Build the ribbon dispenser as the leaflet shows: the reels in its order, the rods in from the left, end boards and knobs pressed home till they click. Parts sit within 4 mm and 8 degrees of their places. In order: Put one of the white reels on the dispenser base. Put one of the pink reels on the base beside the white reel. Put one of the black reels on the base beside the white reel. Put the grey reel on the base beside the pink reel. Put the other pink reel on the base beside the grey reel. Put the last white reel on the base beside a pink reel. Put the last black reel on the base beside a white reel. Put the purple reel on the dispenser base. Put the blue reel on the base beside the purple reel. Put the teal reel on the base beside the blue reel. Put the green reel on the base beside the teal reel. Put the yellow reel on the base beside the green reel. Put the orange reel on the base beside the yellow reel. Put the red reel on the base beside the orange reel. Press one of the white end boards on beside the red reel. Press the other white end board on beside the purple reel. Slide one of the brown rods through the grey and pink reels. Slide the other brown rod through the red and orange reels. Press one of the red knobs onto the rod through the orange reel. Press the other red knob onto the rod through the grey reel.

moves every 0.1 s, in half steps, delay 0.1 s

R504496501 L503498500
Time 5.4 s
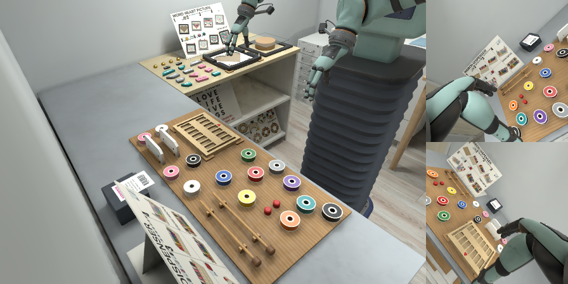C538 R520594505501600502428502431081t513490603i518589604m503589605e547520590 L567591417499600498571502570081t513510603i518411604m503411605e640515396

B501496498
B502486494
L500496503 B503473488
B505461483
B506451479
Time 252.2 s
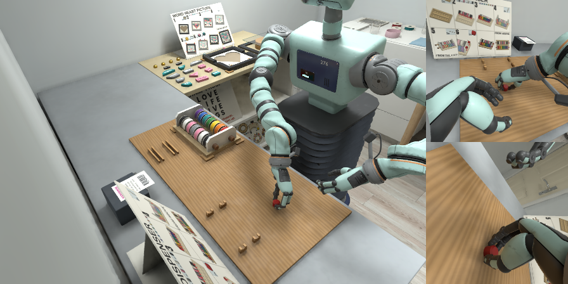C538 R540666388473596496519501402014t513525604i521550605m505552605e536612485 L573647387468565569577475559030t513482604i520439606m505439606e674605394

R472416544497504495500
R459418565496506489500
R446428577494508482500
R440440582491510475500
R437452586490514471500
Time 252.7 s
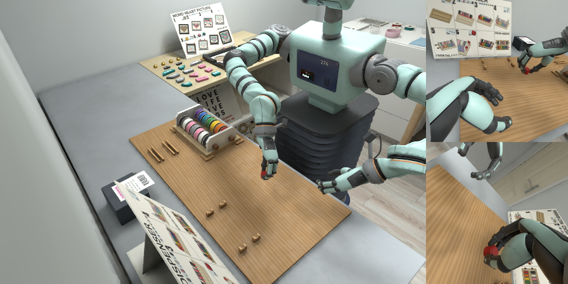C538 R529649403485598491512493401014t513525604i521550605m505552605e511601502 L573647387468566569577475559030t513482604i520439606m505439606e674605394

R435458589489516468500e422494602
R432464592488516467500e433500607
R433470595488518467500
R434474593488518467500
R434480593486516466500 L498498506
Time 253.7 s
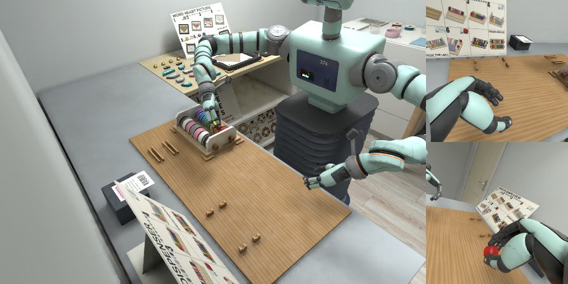C538 R495636451534586463469473409014t513525604i521550605m505552605e491607563 L561650397469566569577475559030t513482604i520439606m505439606e666611390

R433498595486516466500 L428514562
R433502595486516466500 L427516562
R433506595485518468500 L427516562
R433510595485518468500 L426516564
R433512595485516468500 L428516565
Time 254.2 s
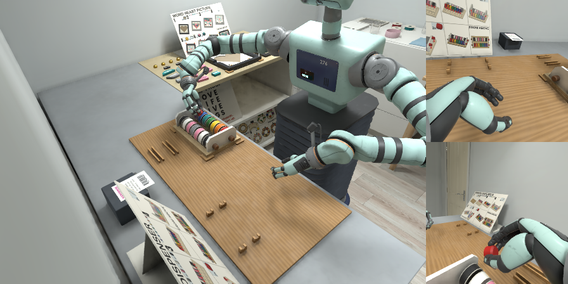C538 R477637475550567445447474419013t513525604i521549605m505553605e498616585 L541655414469566569577475559030t513482604i520439606m505439606e646623387

R434518593485516468500e535566540 L429514564
R435522591485518468500e536578529 L429516564
R438530591486518466500e536578516 L429516564
R440538588485516468500e533576500 L429514564
R444550583487514472500e528576487 L432514563
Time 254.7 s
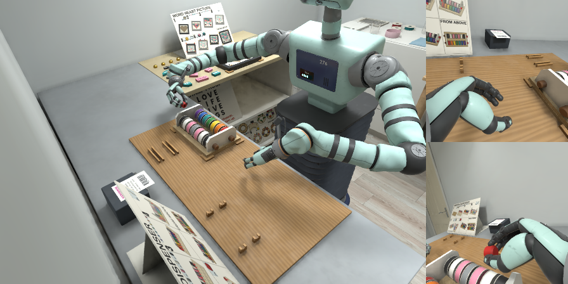C538 R459643499557542429429482432013t513525604i521549605m505553605e507634592 L521660431469566569577475559030t513482604i520439606m505439606e623634391

R452562574490514474500e524572473 L435514563
R470574548492510481500e521568463 L437512560
R491576518494508485500e521560458 L445510556
R505564497e518550461 L460508545
R513544487500502497500e515536468 L474502533
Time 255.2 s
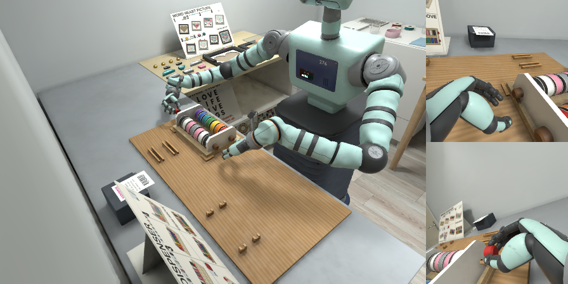C538 R451662509556527422421490440013t513525604i521549605m505553605e513651584 L504664448469566569577475559030t513482604i520439606m505439606e604639400

R513522490e509522479 L489500517
hold
R503498500
L503498500
hold
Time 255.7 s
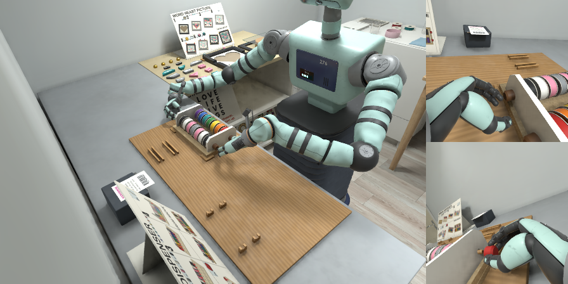C538 R452665508556527422421491440013t513525604i521549605m505553605e515654582 L503664449469566569577475559030t513482604i520439606m505439606e602640402

hold
hold
R504494498 L504496498
R505494497 L504496495
Rt502516495i498493498m500490495
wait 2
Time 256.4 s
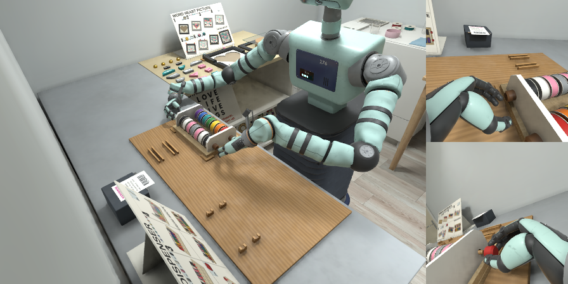C538 R453664507556527422421491440013t513525604i521549605m505552605e515654582 L503664449469566569577475559030t513482604i520439606m505439606e602640401

hold
Re490484510
R502494497e485472519
R503496500e484470518
Re488478511
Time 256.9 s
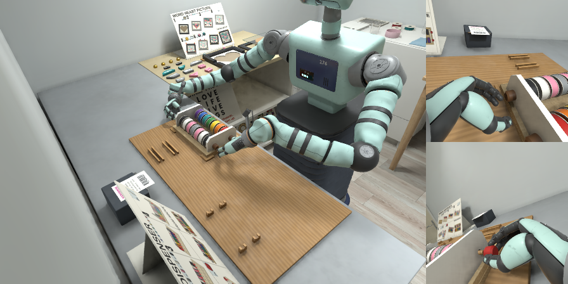C538 R453664507556527422421491440013t514525604i521549605m505552605e513649586 L503664449469566569577475559030t513482604i520439606m505439606e602640401

hold
hold
R505494494495496496500 L500498503
R507492488492492494500 L498498503
R508492486492494497500e499512476 L498498503
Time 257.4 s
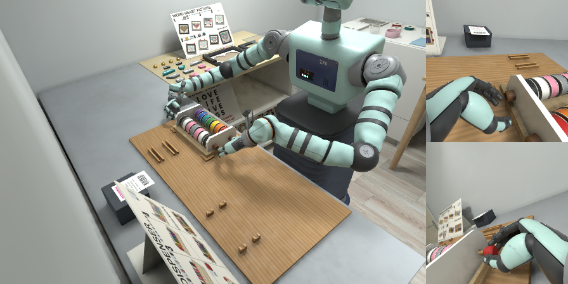C538 R453664506559523423422491438013t514525604i521550605m505552605e512649585 L502664449469566569577475559030t513482604i520439606m505439606e602640402

R510496490e505516484
R509496495500500500500e505512491 L502496501
R509494495e502508491
R507496495e503508490
R507496495e502508488 L503498500
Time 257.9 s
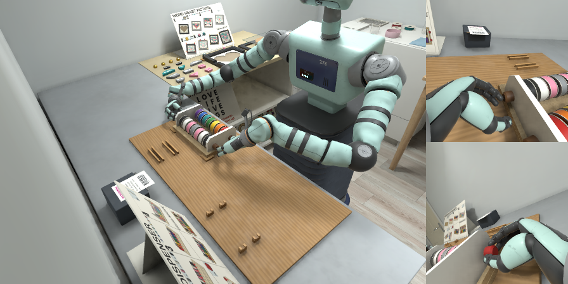C538 R455663504560522423423490437013t514525604i521550605m505552605e513652583 L502664450469566569577475559030t513482604i520439606m505439606e601640402

Re500506490
hold
R503496500
hold
hold
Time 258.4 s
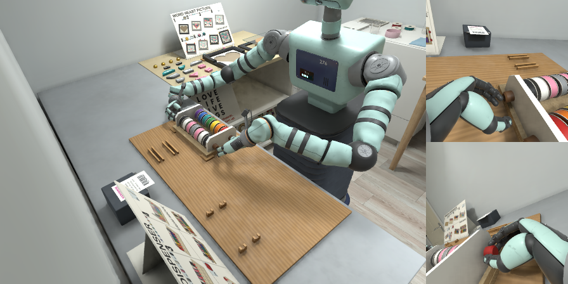C538 R455664504560522423423490437013t514525604i521550605m505552605e514653582 L502664450469566569577475559030t513482604i520439606m505439606e601640402

R504496498
R505496494e500508490 L502498501
R508496493e503510487
R507498495e502510488
Re500504490 Li501500500
R505498497
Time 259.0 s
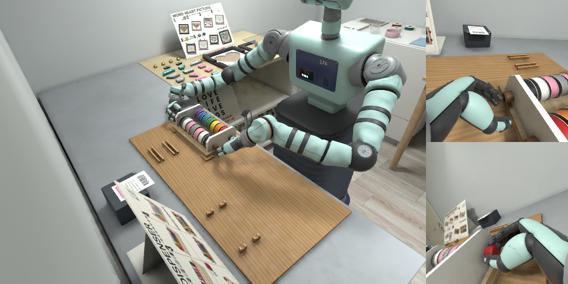C538 R455664503560522423423490438013t514525604i521549605m505552605e515655581 L502664450468566568576475559030t513482604i519440605m505439606e601640402

hold
Rt500516495m500491497
Li501499500
hold
hold
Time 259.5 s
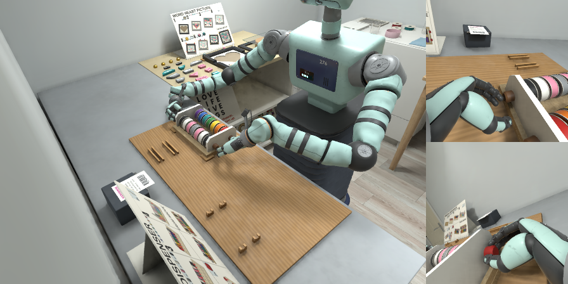C538 R455664503560522423422490438014t513525604i521549605m506553605e515655580 L502664450468566568576475559029t513482604i520440605m505439606e601640402

R503496500 L503496500
Re500506490 L504496498
R503496502 L505496497
R502496504e500506490 L507496495
hold
